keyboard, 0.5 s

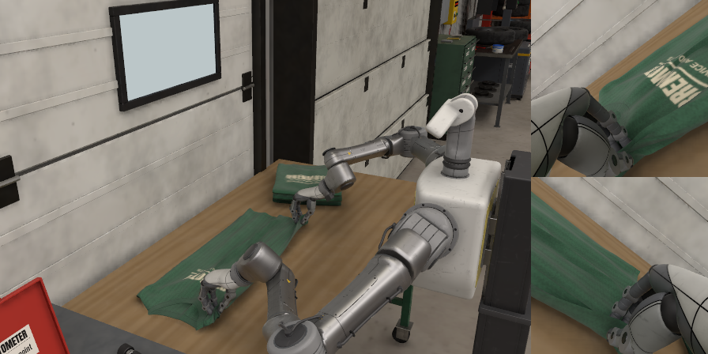R 121 864 1754, -15 99 7, -88 -17 44, 3, tips 17 43 133, 25 62 135, 6 62 136, -11 56 131. L -134 864 1235, -15 99 7, 89 16 -43, 4, tips 17 -41 134, 25 -61 136, 7 -61 135, -11 -57 133. Base. Camera 1697, 0 37 93, 100 1 0

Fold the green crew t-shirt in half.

R> d3 f2 s1 x3 L> d3 f2 s2 x4
